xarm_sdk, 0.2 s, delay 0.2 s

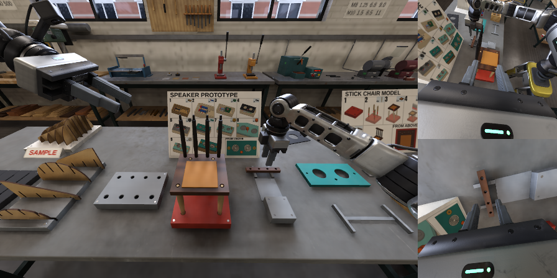R 518 -220 923, 0 0 -100, -100 0 0, 37. L 409 186 1185, 0 -85 -53, -100 0 0, 40. Base. Head 0 35. Camera 128 0 1286, 82 0 -57, 0 -100 0
right.set_servo_cartesian([518.1, -220.3, 922.8, 179.9, -0.2, -90.1])
right.set_gripper_position(283)
left.set_servo_cartesian([409.2, 186.4, 1185.3, -179.9, -58.0, -89.9])
left.set_gripper_position(309)
base.move(0.0, 0.0, 0.0)
head.move(0.0, 35.0)

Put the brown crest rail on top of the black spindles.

right.set_servo_cartesian([518.9, -220.7, 887.4, 180.0, -0.2, -90.2])
left.set_servo_cartesian([409.2, 186.4, 1185.3, -180.0, -58.0, -89.9])
base.move(-0.1, 0.0, 0.0)
